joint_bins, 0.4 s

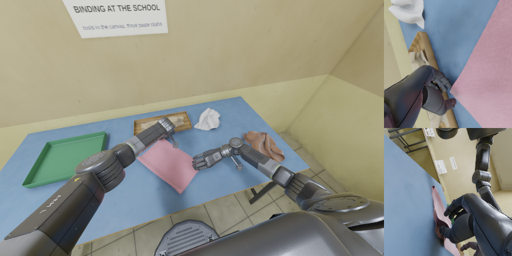R joints 17 40 -35 78 124 -73 -136, 379 -143 30, 30 68 -67, -50 71 50, 25, tips 15 27 124, 21 66 125, 4 67 125, -12 65 121, -28 66 110. L joints 63 -4 -82 41 35 -56 -14, 616 7 29, 29 59 -76, -53 76 38, 23, tips 15 -27 124, 21 -66 126, 4 -66 125, -12 -64 122, -28 -66 109. Torso joints 371. Base. Camera 71 -25 663, 66 -19 -73, -27 -96 0

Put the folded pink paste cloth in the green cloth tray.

128 128 128 128 128 128 128 66 128 130 128 129 126 129 128 126 128 128 128 128 129 129 128 128 128 128 128 128 128 128 67 128 128 128 128 129 127 128 128 128 128 128 128 128 128 128 128 128 128 128
